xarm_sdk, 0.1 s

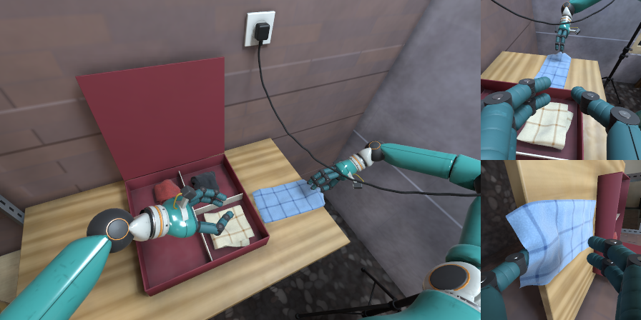R 486 -330 775, 14 82 -56, 10 55 83, 65, tips 0 -42 145, 12 41 146, -12 41 147. L 486 50 956, -1 -90 -44, -100 1 0, 25, tips 0 21 146, 12 -20 147, -12 -20 147. Base. Camera 252 191 1447, 53 -39 -75, -51 -85 8
right.set_servo_cartesian([486.4, -330.3, 775.0, 124.1, -0.1, 170.3])
right.set_gripper_position(439)
right.move_thumb(0.0, -41.6, 145.3)
right.move_index(11.5, 40.7, 146.3)
right.move_middle(-11.5, 40.6, 146.5)
left.set_servo_cartesian([486.1, 50.3, 955.7, 180.0, -64.2, -90.6])
left.set_gripper_position(165)
left.move_thumb(0.0, 21.3, 145.8)
left.move_index(11.5, -20.2, 147.1)
left.move_middle(-11.5, -20.4, 147.1)
base.move(0.0, 0.0, 0.0)

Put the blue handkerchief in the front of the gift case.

right.set_servo_cartesian([487.1, -328.5, 775.8, 124.1, -0.2, 170.3])
right.set_gripper_position(440)
right.move_thumb(0.0, -41.8, 145.3)
right.move_index(11.5, 41.0, 146.4)
right.move_middle(-11.5, 41.0, 146.5)
left.set_gripper_position(164)
left.move_thumb(0.0, 21.6, 145.9)
left.move_index(11.5, -20.1, 147.1)
left.move_middle(-11.5, -20.3, 147.1)
base.move(0.2, 0.1, 0.0)
